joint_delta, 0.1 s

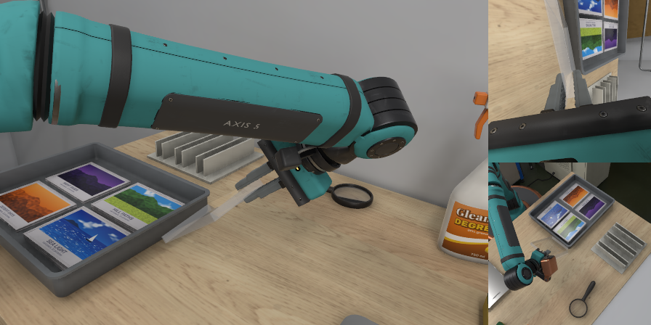R joints 27 17 86 37 110 -36, 699 -179 104, -20 74 -64, -10 64 76, 14. Camera 278 -505 400, 71 56 -42, 63 -78 2

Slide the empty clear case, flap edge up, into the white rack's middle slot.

R501495500500496498496
